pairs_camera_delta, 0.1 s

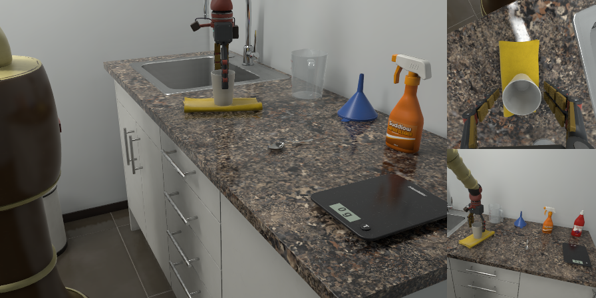R 0 -213 1395, 2 91 40, -8 -40 91, 103. Camera 448, -1 -92 -40

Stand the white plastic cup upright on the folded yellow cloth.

position x=+0 y=-3 z=-1 grip=+1
